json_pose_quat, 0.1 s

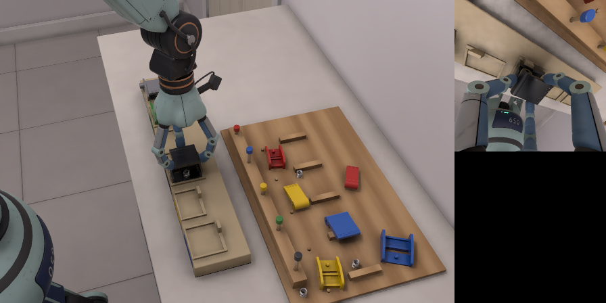R 347 89 79, 0 -13 -99, 7 -99 13, 53, tips 0 -33 146, 30 17 146, -31 18 146. Base. Camera 273 -580 794, 16 67 -73, 97 -23 0
{"arm": {"position": [0.347, 0.089, 0.079], "rotation": [0.065, 0.997, 0.034, -0.001], "gripper": 0.053, "thumb": [0.000, -0.033, 0.146], "index": [0.030, 0.017, 0.146], "middle": [-0.031, 0.018, 0.146]}, "base": [0.000, 0.000, 0.000]}

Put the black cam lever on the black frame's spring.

{"arm": {"position": [0.346, 0.088, 0.077], "gripper": 0.038, "thumb": [0.000, -0.030, 0.146], "index": [0.023, 0.013, 0.144], "middle": [-0.024, 0.015, 0.144]}}
